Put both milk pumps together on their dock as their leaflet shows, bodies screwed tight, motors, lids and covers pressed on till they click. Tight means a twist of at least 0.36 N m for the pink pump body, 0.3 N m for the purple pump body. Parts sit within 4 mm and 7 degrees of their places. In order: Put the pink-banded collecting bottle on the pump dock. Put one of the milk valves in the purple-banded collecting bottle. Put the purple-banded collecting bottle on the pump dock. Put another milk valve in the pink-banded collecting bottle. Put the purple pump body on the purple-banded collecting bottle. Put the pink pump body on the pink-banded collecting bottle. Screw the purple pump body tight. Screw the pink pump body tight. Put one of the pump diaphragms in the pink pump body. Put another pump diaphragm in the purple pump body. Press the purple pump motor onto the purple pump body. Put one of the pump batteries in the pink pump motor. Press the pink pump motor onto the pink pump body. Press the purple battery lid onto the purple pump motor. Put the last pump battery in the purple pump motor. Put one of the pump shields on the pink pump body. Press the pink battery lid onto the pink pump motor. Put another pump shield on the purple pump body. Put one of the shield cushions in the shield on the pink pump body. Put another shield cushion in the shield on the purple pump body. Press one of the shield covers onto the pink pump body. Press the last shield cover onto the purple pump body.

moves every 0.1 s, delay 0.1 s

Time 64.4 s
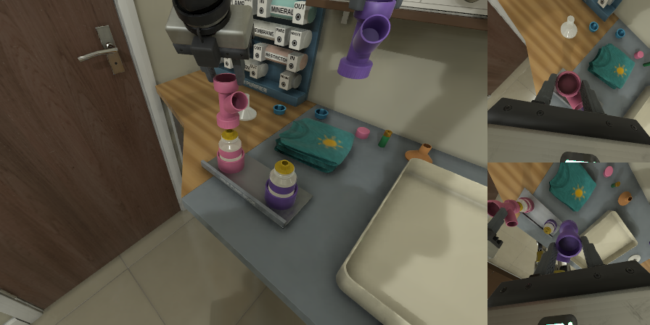C543 R535513343500600501595500530045e584487299 L482543352508585552599500484045e422501278 E482543

hold
hold
hold
hold
hold
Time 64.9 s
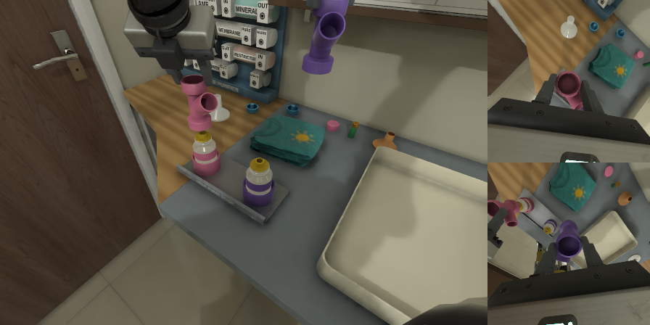C543 R529513344500600501594500534045e581487303 L476543351506585552599500488045e419501274 E479543

L501502499
L501505499
L501509499501500500500
L501512499
L500514500
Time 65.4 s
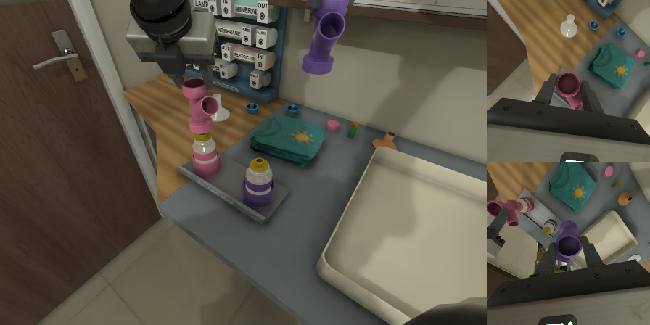C543 R529513344500600501594500534045e581487303 L477546350506584553599500488045e419503274 E479543

L500515500
L500513500
L500508500
hold
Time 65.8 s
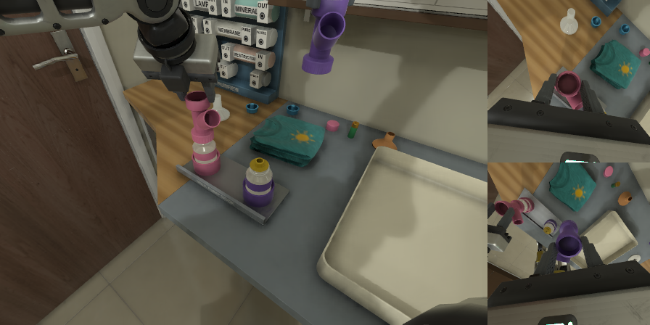C543 R529513344500600501594500534045e581487303 L477552350506584553599500488045e418505275 E479543

R499501499500499500500 L500501500500500500523
R494508495500496500500
R488516491500492500500 L499499499
R482524486500487500500 L499491498
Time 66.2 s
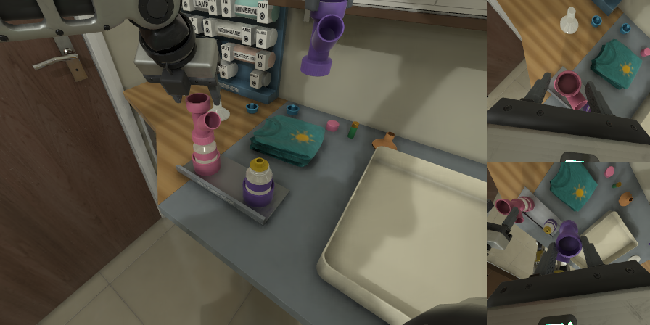C543 R527516343500600501592499539045e581488303 L477552350506584553599500488068e418505275 E479543

R478530482499483500500 L498484497500501500500
R476533480499482500500 L492484491501504499500
R475534480499482500500e496506506 L485490484503508497506e470497483
R474533480500482501500e494504506 L479503475505514494500e453508474
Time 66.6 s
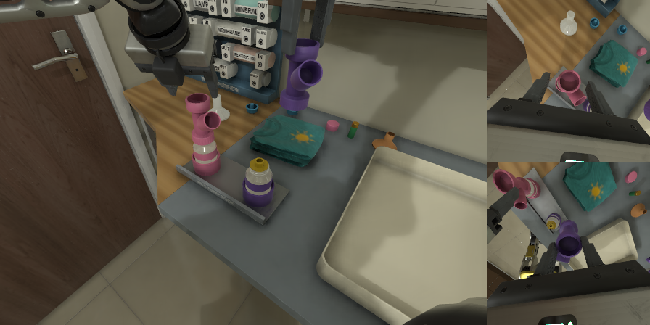C543 R517530335501600500580499560045e580492306 L474546347509584554599499484068e411503270 E479543

R476532480500483501500 L478515467507519493500
R480526484499486500500 L487522460509522492500
R485519489499489500500 L499523455511523491500
R492510494500494501500 L515522455512522491500
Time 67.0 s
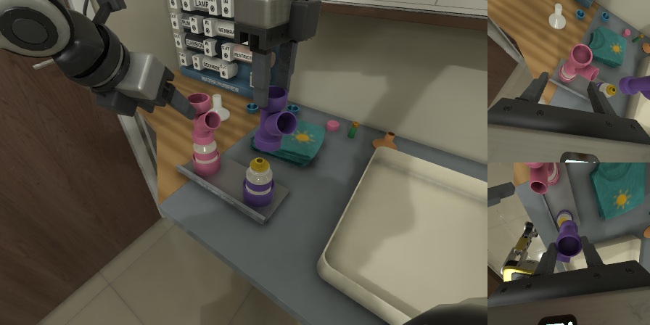C543 R508542327500600500563500578045e577494309 L467553332535574557589493456074e388515255 E479543

L528521458513521492500e482527481
L538523468513519493500
L543526479512517493500
L544529494510515493500
